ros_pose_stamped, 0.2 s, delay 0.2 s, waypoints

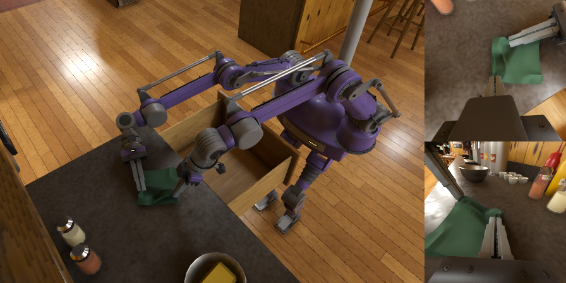R 757 -124 278, 36 87 -34, 93 -38 0, 3. L 686 -23 307, 42 -21 -88, -44 -90 0, 2. Camera 919 422 1149, -42 -49 -77, -77 64 1
right_pose: {position: {x: 0.7571, y: -0.1242, z: 0.2778}, orientation: {x: -0.681, y: -0.456, z: -0.476, w: 0.320}}
right_gripper: {position: 0.0031}
left_pose: {position: {x: 0.6862, y: -0.0227, z: 0.3070}, orientation: {x: 0.944, y: -0.221, z: 0.236, w: 0.058}}
left_gripper: {position: 0.0017}

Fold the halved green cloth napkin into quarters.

right_pose: {position: {x: 0.7573, y: -0.1240, z: 0.2775}, orientation: {x: -0.680, y: -0.458, z: -0.476, w: 0.319}}
right_gripper: {position: 0.0054}
left_pose: {position: {x: 0.6854, y: -0.0230, z: 0.2969}, orientation: {x: 0.944, y: -0.221, z: 0.237, w: 0.057}}
left_gripper: {position: 0.0000}
